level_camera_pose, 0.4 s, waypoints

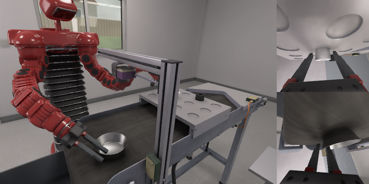R -118 380 381, 80 58 -14, 35 -27 90, 20. L 236 315 803, 66 61 -45, 56 0 83, 70. Camera 1235, 1 35 93, 100 -2 0
R470595345580558486535473590020 L559579451566561455556500583070

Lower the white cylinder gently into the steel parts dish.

R471595345580558487535473590016
